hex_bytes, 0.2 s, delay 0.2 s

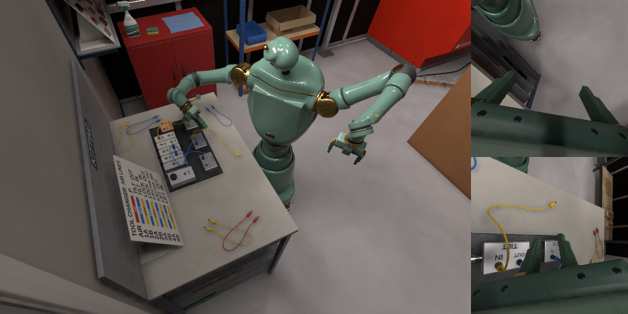R -167 999 951, 63 71 -32, 49 -68 -55, 28. L 476 902 681, 5 99 13, 86 3 -51, 110. Base. Camera 2020, 0 80 60, 100 0 0

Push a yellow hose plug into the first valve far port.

82D8839347E17D14C5BF5800800800800800800000800800800
